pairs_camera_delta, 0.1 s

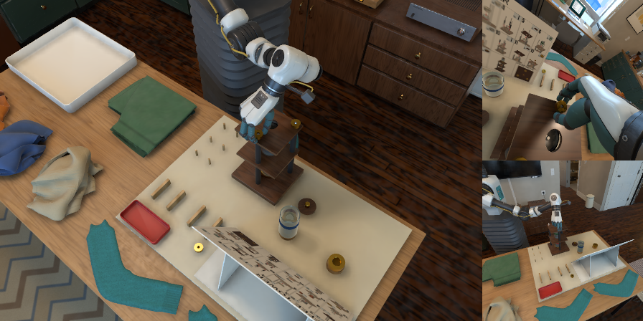R 47 -72 1151, 3 56 83, -81 50 -31, 25, tips 15 25 124, 24 65 126, 6 65 125, -10 43 56, -22 42 51. Base. Camera 1199, -3 -56 -83

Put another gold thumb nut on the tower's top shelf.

position x=+0 y=-1 z=+0 rotation rx=-0.8 ry=-15.2 rz=-22.3 grip=+11 thumb thumb_x=+0 thumb_y=-4 thumb_z=+0 index index_x=+0 index_y=+7 index_z=+0 middle middle_x=+0 middle_y=+7 middle_z=+0 ring ring_x=+0 ring_y=-3 ring_z=+4 little little_x=+1 little_y=-2 little_z=+3
